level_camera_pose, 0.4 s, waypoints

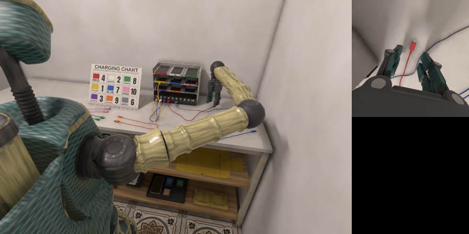R 266 583 1119, 1 100 1, 65 0 -76, 48. Base. Camera 1392, 1 54 84, 100 -3 0
R566646530501600501565500424048 B500500500

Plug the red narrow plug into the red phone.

R566649530501600501562500422020
